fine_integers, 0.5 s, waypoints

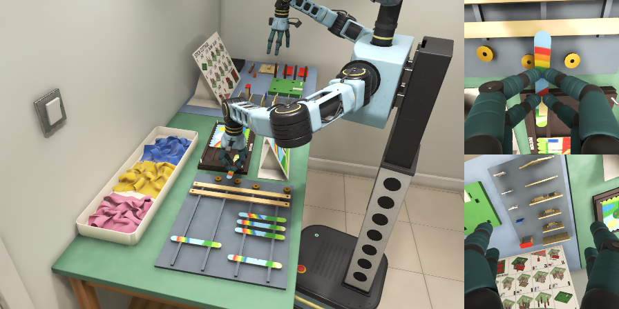R 495 -252 321, 0 0 -100, 0 100 0, 112, tips 19 -66 131, 19 66 131, -19 66 131, -19 -66 131. L 399 332 76, 0 0 -100, 96 27 0, 1, tips 19 9 129, 19 -8 129, -19 -8 129, -19 9 130. Base. Camera -69 1231 798, 39 -74 -56, -88 -48 2
49528,-25196,32094,-7,-31403,26,11170,1858,-6585,13116,1857,6569,13122,-1857,6569,13122,-1857,-6569,13122,39944,33247,7573,-18912,-25049,64,124,1872,917,12936,1857,-827,12925,-1857,-826,12941,-1857,908,12965,0,0,0

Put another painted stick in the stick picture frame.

49531,-25222,32068,-7,-31400,-7,11170,1858,-6583,13116,1857,6567,13123,-1857,6567,13123,-1857,-6566,13123,47627,26281,7412,-27627,-15070,-77,1,1872,-283,12335,1857,1169,11730,-1857,1169,11748,-1857,-1195,11766,11,4,-1
